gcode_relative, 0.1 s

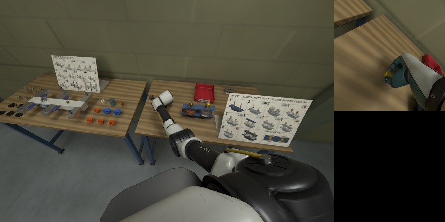R 635 -258 17, 0 0 -100, 88 -48 0, 4, tips 15 33 124, 16 60 125, 7 44 65, -10 42 57, -21 41 52. Base. Head -22 50. Camera 65 -32 692, 59 -24 -77, -37 -93 0

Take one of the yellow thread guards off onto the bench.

G91 G1 X-0.4 Y-0.2 Z-0.7 A0.0 B0.0 C0.0 S0.0
